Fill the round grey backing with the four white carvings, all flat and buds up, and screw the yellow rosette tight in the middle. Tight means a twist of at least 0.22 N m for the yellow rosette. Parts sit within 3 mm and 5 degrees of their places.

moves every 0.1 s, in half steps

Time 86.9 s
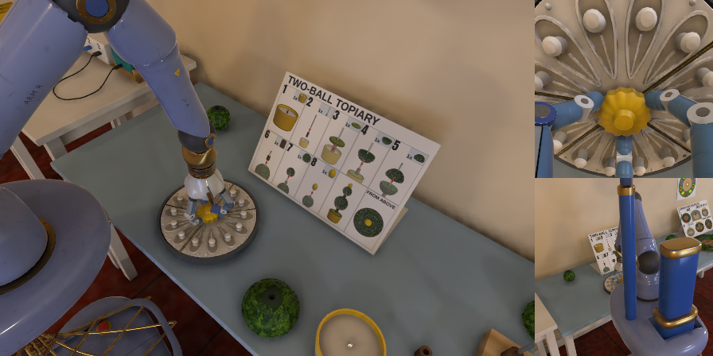C548 R469678380500600500403500523048t500468646i528516646m473516646e448540356

R501498498500604500500t500515495
R500498500500606500500
R500498500500604500500
R500498500500604500500
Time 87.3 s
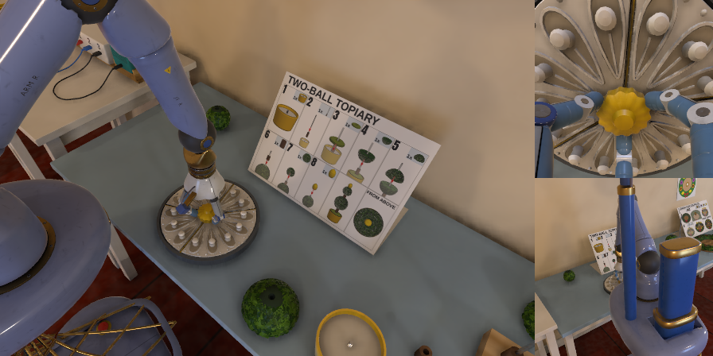C548 R469678380500600500448500586048t500468646i528516646m473516646e445539361

R500498500500604500500
R500498500500604500500
R500498500500604500500e480502530
R500498500499604502500
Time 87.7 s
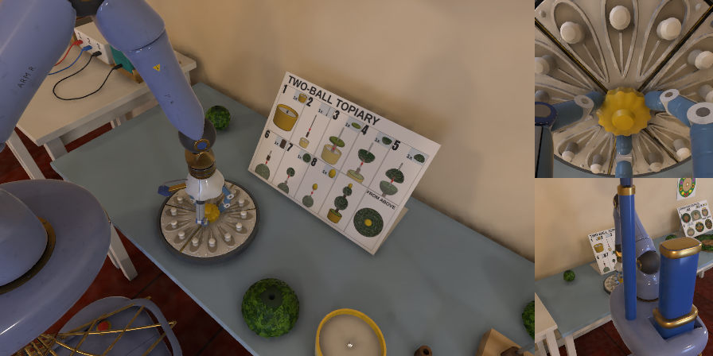C548 R469678380500600500525500597048t500468646i528516646m473516646e441540366

R500498500500604500500
R500498500500604500500
R500498500500604500500
R500500500500604500500
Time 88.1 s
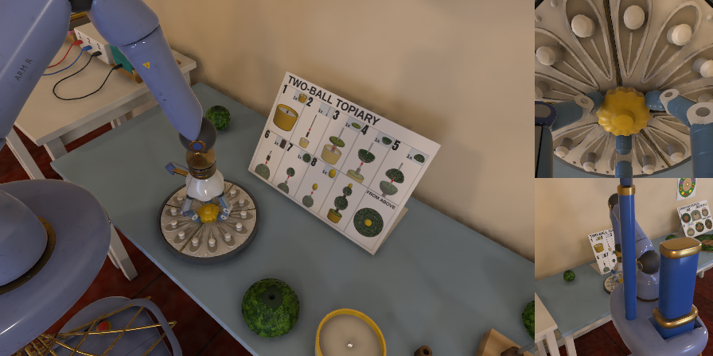C548 R469678380500600500586500551048t500468646i528516646m473516646e437540372

R500500500500606500500
R500498500500604500500e473510534
R500498500500604500500
R500500500500604500500
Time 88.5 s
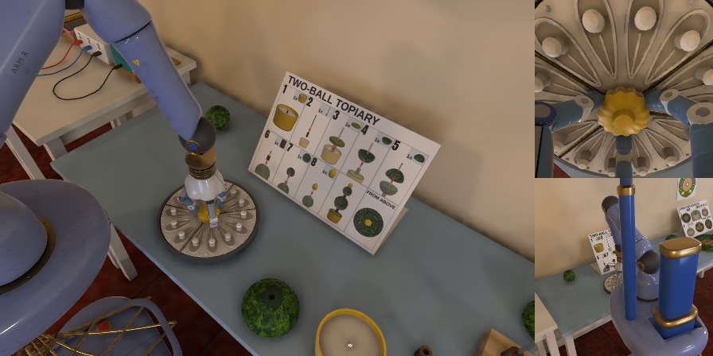C548 R469678380500600500597500474048t500468646i527516646m473516646e432542378

R500500500499604502500
R500498500499604502500
R500500500500604500500
R500500500500602500500
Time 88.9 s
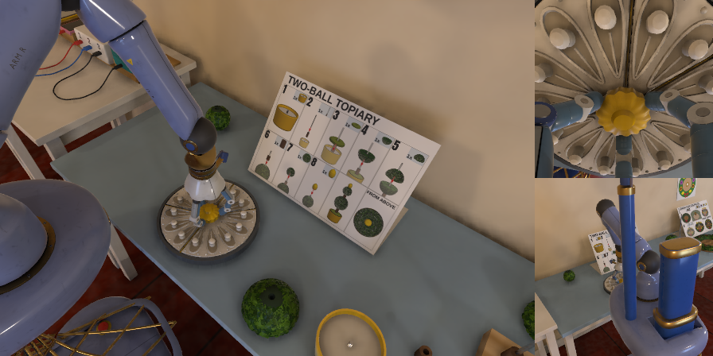C548 R469678379500600500550500413048t500468646i527516646m473516646e427545384

R502498501500596500500e475518530
R502498501498586499500
R502500501498574499500
R502500501500564500500
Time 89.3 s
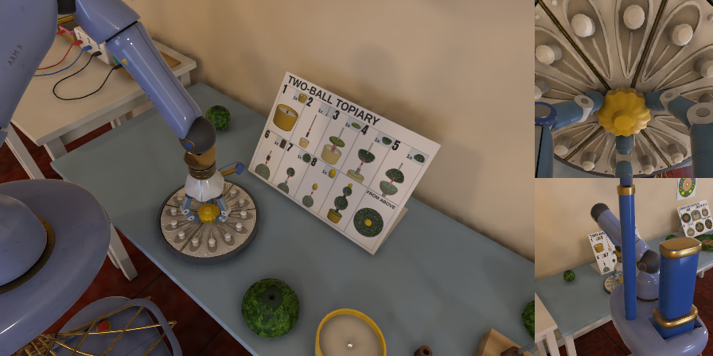C548 R469678380500600500491500400048t500468646i527516646m473516646e423549390

R502498501500560500500
R502500501500558500500
R502500501500554500500
R503498499500550500500i481488492m518486491
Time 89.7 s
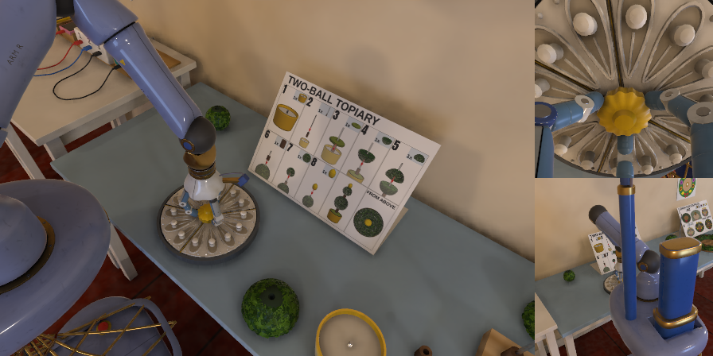C548 R469678380500600500451500413048t500468646i528515646m474517646e421551392

R503498499500548500500
R503500499500546500500e491512511
R503500499499542502500i479491492m516483492
R502498501499534502500i478495493m515480492
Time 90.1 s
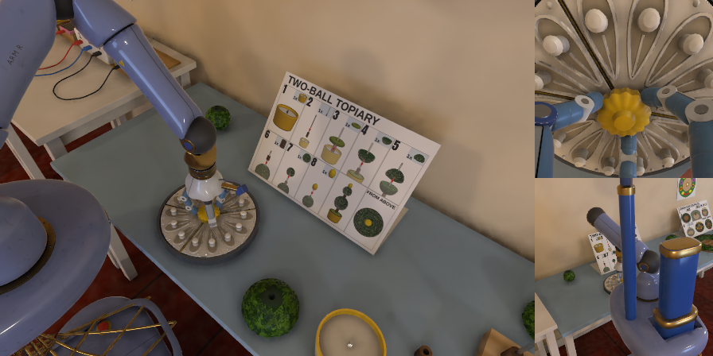C548 R470678379500600500426500433047t500469646i529511646m476521646e419553394

R502500501500520500500i477497493m514478492
R500500500i477498493m513477491
hold
R500500500500502500500i477499493m513475491
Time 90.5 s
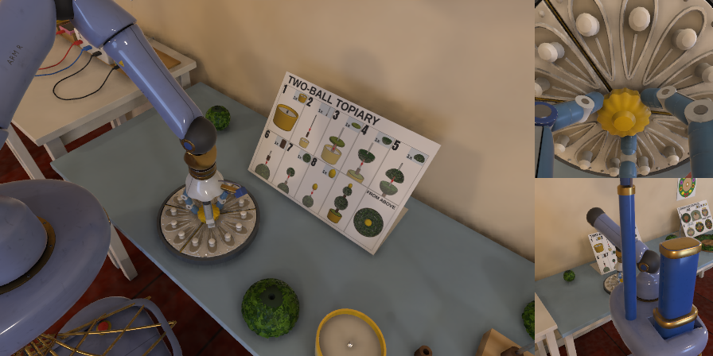C548 R470678379500600500423500437047t500469646i529511646m475521646e419553394

Rt500510497i486496496m510484495
Rt500502499i496500499m502496499
Rt500499500i501500500m500501500
Rt500499500i501501500m499501500
Rt500498500i501501500m498500500
R500500500t500498500i501501500m498500500
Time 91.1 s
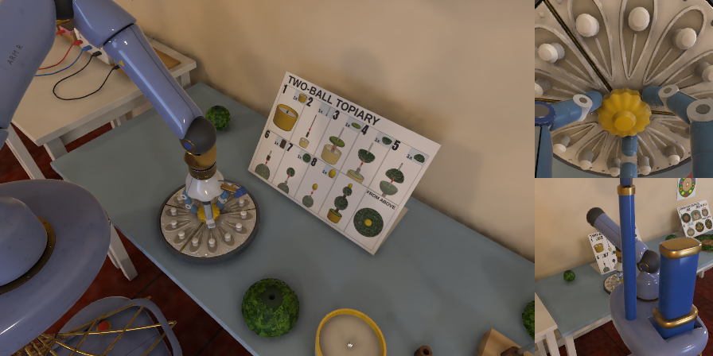C548 R470678379500600500422500437053t500466646i531512646m473523646e419553394

Rt500493500i506506500m493501500
Ri505507500m493500500
Rm494499500
Ri501504500m496498500
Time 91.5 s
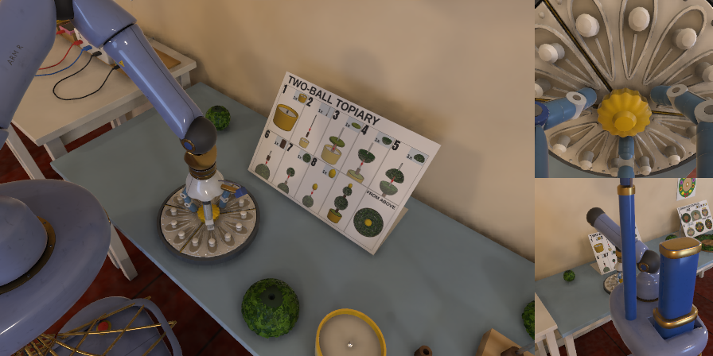C548 R470678379500600500422500437065t500460646i536519646m466522647e419553394

R500496500m498498500
R500490500
R500480500t500495500i503503500m496501500
R498462499t500490500i508505500m491504500
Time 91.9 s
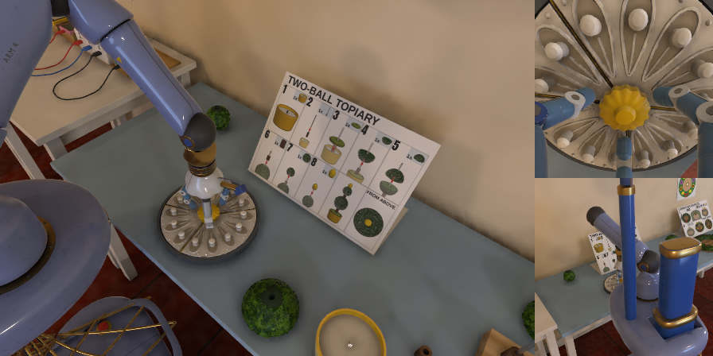C548 R470675380500600500422500437070t500457646i537521646m463521647e418552394

R499446497t500485500i513508500m487507500
R500428500t500483500i515509500m485509500
R500418500t500482501i516509500m484509500e459458483
R500418500t500485501i516509500m484509500e457462483
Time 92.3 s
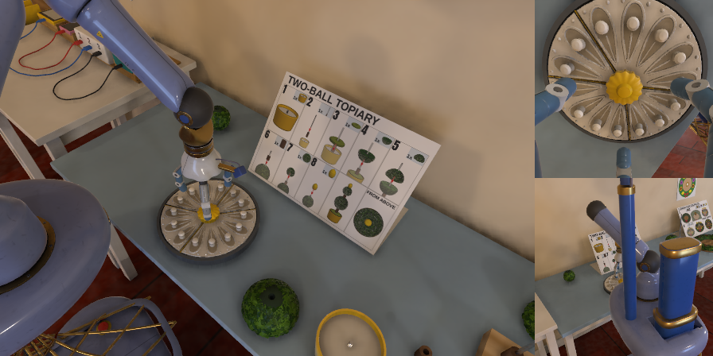C548 R470659379501600501422501437111t500436647i555531647m445531647e411543390

R500424500t500482500i516509500m484509500
R501438498t500487501i514508500m486508500
R501452498t500492500
R500472500t500494499
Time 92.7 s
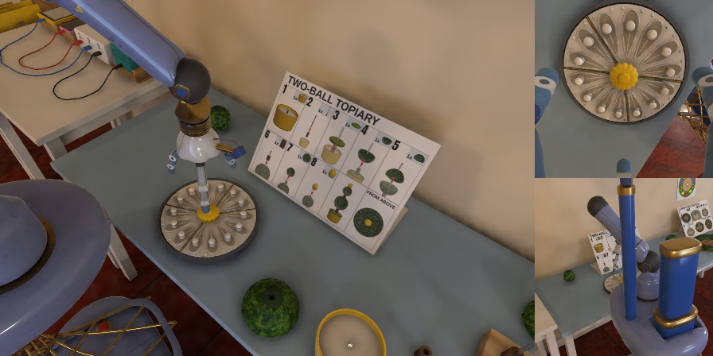C548 R470646379501600501422501437142t500420647i571541647m429541647e404536385

R500486500t500497499
R500494500
hold
hold
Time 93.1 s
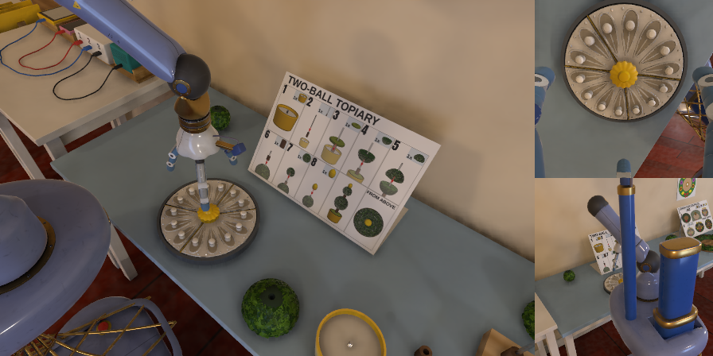C548 R469645379500600500422501437142t500417646i571541647m429541647e403535385

hold
hold
hold
hold
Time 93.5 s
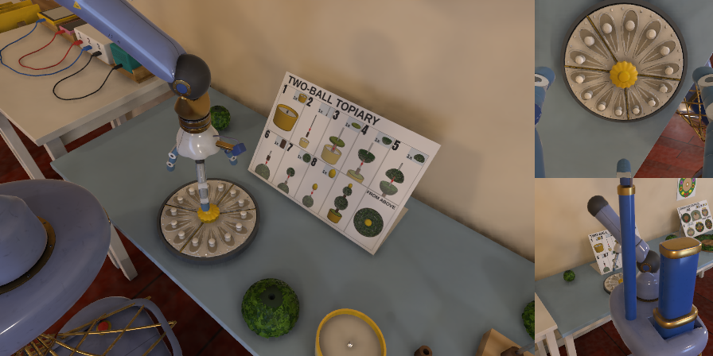C548 R470645379500600500422501437142t500417646i571541647m429541647e403535385

hold
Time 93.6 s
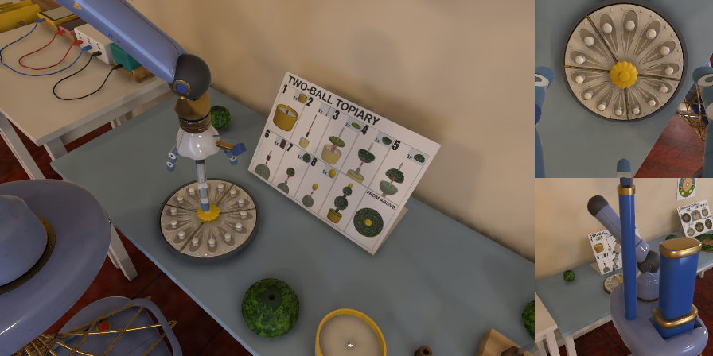C548 R470645379500600500422501437142t500417646i571541647m429541647e403535385

hold
hold
hold
hold
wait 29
done
